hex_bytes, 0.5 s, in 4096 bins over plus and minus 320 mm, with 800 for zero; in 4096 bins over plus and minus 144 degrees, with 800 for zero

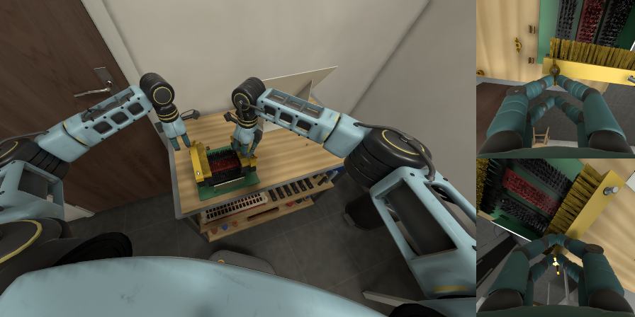R 29 452 358, 1 100 -1, 63 0 77, 0, tips 19 -4 130, 19 7 130, -19 7 131, -19 -8 131. L -206 453 383, 1 100 0, 45 -1 -89, 0, tips 19 6 131, 19 -8 131, -19 -7 129, -19 4 129. Base. Head 11 54. Camera 610, 0 81 58, 100 0 0

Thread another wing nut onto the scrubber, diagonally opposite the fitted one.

7A78B08038047FAB66FFF80080080080080080080080080080080080085E7457FB7FE7FAB87FFF800800800800800800800800800800800800800800800800800
